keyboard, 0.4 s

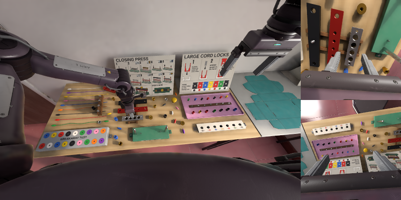R 312 245 280, 0 100 0, -100 0 -3, 110. L -119 590 302, 0 100 -1, 20 -1 -98, 52. Base. Head -2 56. Camera 690, 0 83 55, 100 0 0

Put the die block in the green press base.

L> a6 f24 s6 e6
